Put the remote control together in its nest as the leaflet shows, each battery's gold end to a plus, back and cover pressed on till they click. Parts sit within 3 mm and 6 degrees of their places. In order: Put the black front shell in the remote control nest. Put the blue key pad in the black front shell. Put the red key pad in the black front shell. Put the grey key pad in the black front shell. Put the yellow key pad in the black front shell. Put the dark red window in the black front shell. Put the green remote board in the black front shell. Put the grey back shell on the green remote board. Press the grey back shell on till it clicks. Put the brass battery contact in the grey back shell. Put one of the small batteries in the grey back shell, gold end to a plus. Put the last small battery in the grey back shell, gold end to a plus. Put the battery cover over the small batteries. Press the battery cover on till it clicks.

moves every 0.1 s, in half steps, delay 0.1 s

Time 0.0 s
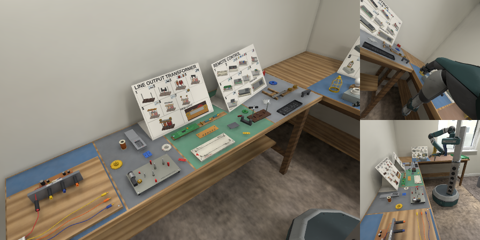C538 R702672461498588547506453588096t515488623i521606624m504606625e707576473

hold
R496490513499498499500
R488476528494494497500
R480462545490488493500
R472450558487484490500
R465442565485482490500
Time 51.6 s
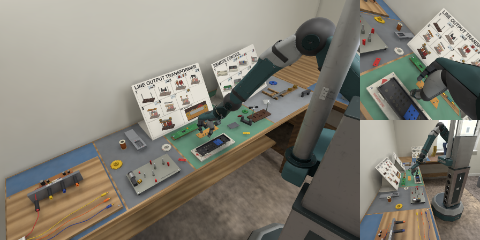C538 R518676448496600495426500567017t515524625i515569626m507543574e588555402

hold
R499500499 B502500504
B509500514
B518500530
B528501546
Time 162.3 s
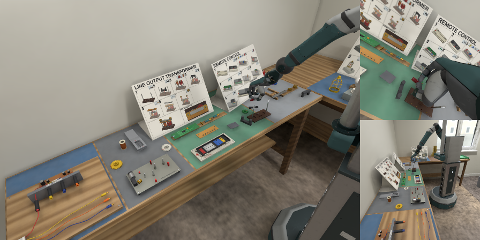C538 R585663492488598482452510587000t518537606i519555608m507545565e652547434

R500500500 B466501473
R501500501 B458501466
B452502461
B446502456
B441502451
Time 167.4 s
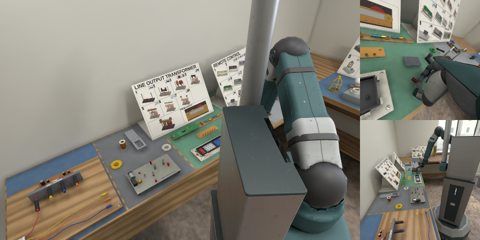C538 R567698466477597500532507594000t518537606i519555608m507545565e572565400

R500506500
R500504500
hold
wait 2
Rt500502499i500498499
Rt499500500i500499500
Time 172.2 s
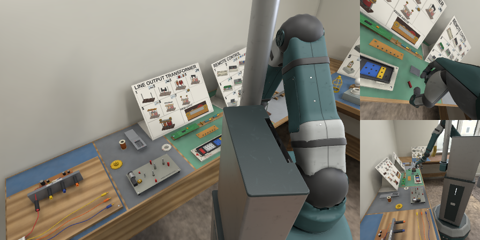C538 R562676458508600501485500599019t517524606i517570608m507544574e570548385

R500498500 B535501536
B542501543
R500500500 B549502550
B555503559
B560503564
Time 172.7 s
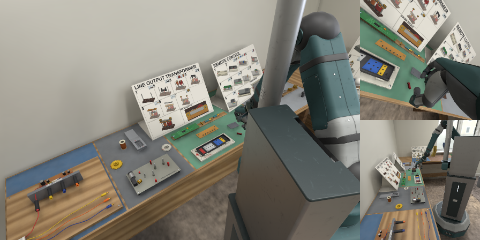C538 R563676459507600502472500596019t517524606i517570608m507544574e580548388

R500500500 B564504568
B568504573
R497500500 B572505577
B574505578
B575506580
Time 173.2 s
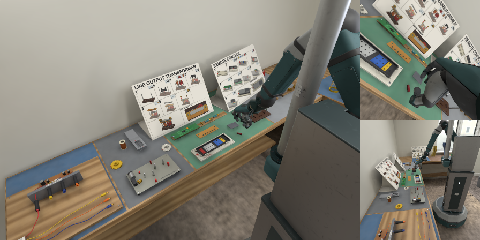C538 R563676461506600504448500586019t517524606i517570608m507544574e598548396

B575506580
B574506578
B573505576
B571505574
B567505571
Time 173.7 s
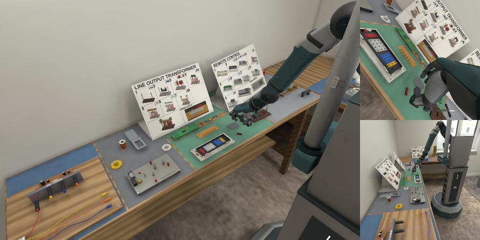C538 R563676463505600505426500567019t517524606i517570608m507544574e615548411

B562505567
B558504561
B552503554
B546503547
R500500500 B539503541
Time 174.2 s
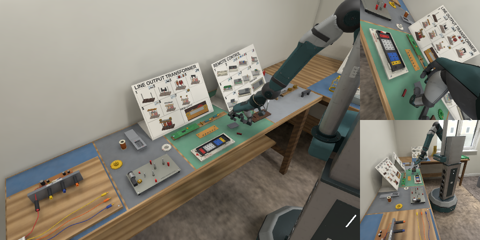C538 R563676465504600506412500548019t517524606i517570608m507544574e625548426

B532502533
B524502523
B516501513
R501500499 B508501506
hold
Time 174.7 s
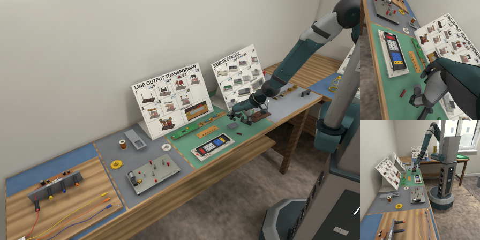C538 R562676466503600507407500538019t517524606i517570608m507544574e629548435

R500498500
hold
hold
hold
hold
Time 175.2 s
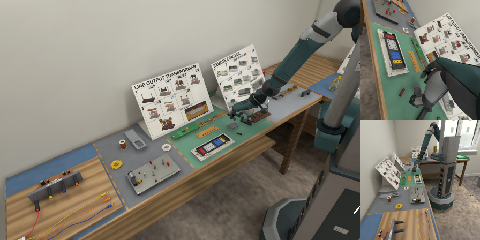C538 R563676467503600507407500538019t517524606i517570608m507544574e629548435

hold
hold
R511518511500502500500 B500500500
R521536519503504500500
R517552514
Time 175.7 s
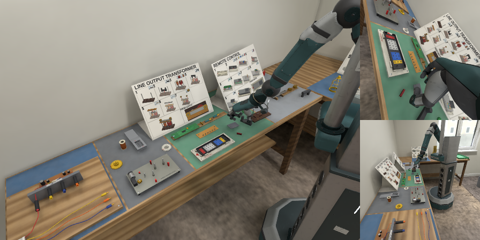C538 R563677467503600507408500538019t517524606i517570608m507544574e629548436

R508556503501500499500
R503552497
R500540497500498500500
R500524497
hold
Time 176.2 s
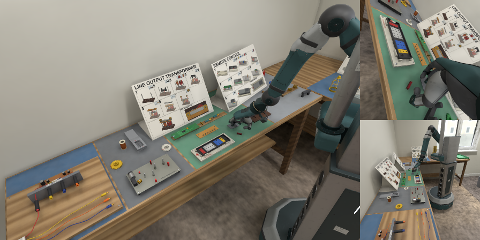C538 R565691468504600508408501538019t517524606i517570608m507544574e622557441

hold
hold
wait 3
R497512497
R496524496
R496528496
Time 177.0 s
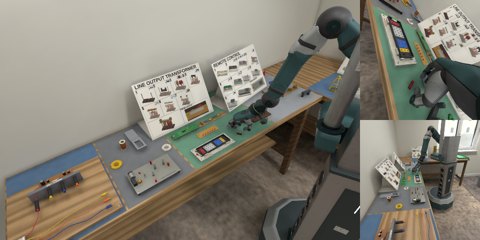C538 R565692468504600508408500538019t517524606i517570608m507544574e621558441

R499522496
R500518497
R500516497
hold
R500502500
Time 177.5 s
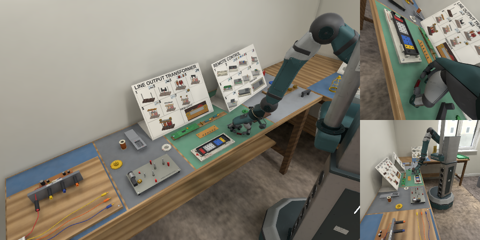C538 R565698467504600507407501538019t517524606i517570608m507544574e618562442

hold
hold
hold
Rt500505500i500495500
hold
Ri501495500
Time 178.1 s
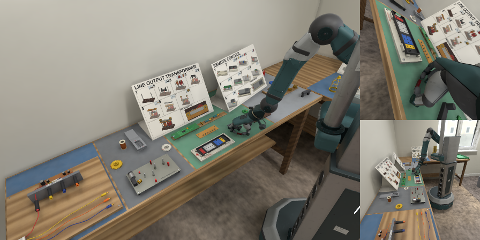C538 R565698467503600507407500538015t517526606i517567608m507544574e618563442

Ri501495500
Rt500497500i500499500
Rt500500499i500498498m500500498
Rm500500497
Rt500503499i500497499m500500497
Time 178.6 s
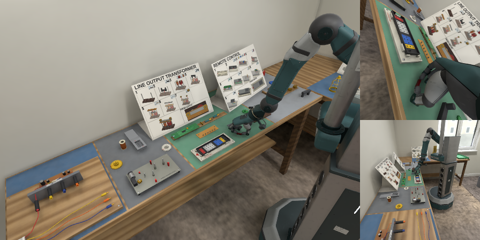C538 R565698467503600507407500538013t517526606i518564607m507544573e618563442

Rm500500497
Rm500500497
Rm500500497
R500498500t500501499m500500497
R500494500
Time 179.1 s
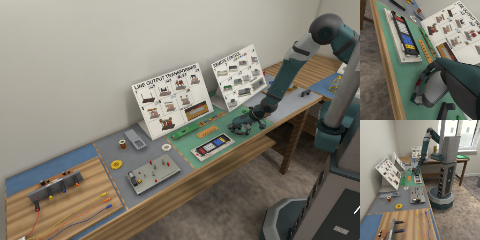C538 R565698467503600507407500538012t517528606i518564608m507544568e618562442

R500488500
R501480499
R501472499
R500466500
R499458501
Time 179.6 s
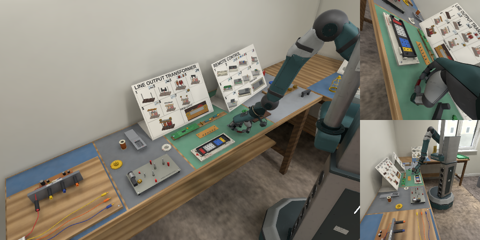C538 R565693467503600507407500538012t517528606i518564608m507544567e620559441

R499452501
R494448506
R483448511
R464454524500502500500
R449468536
